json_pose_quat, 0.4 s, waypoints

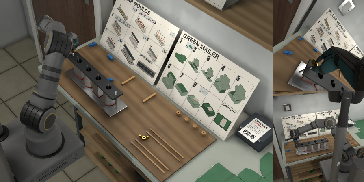R 433 350 150, 1 -1 -100, 98 -18 1, 5, tips 13 27 105, 13 51 105, 5 37 56. Base. Camera -308 -939 1349, 47 53 -71, 75 -66 1
{"arm": {"position": [0.433, 0.350, 0.150], "rotation": [0.006, 0.767, 0.641, 0.000], "gripper": 0.005, "thumb": [0.013, 0.027, 0.105], "index": [0.013, 0.051, 0.105], "middle": [0.005, 0.037, 0.056]}, "base": [0.000, 0.000, 0.000]}

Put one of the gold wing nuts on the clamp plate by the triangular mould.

{"arm": {"position": [0.433, 0.348, 0.145], "rotation": [0.005, 0.765, 0.645, 0.003], "gripper": 0.000, "thumb": [0.014, 0.032, 0.103], "index": [0.014, 0.046, 0.104]}}
